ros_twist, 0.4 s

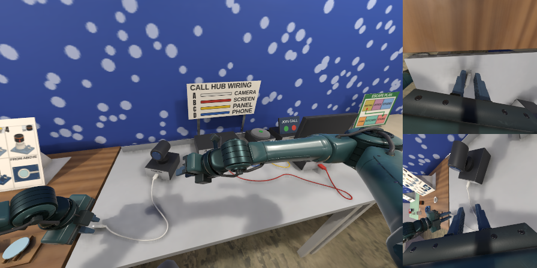R 429 -24 166, 47 57 -67, 16 -80 -57, 26. L 398 286 27, 24 -5 -97, 95 -21 24, 20. Base. Camera 117 -18 510, 83 -17 -53, -20 -98 0

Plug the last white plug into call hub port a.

right_twist: {linear: {x: 0.000, y: 0.000, z: 0.000}, angular: {x: 0.00, y: 0.00, z: 0.00}}
right_gripper: {position: 0.026}
left_twist: {linear: {x: 0.003, y: 0.000, z: -0.017}, angular: {x: 0.00, y: 0.00, z: 0.00}}
left_gripper: {position: 0.020}
cmd_vel: {linear: {x: 0.000, y: 0.000}, angular: {z: 0.000}}
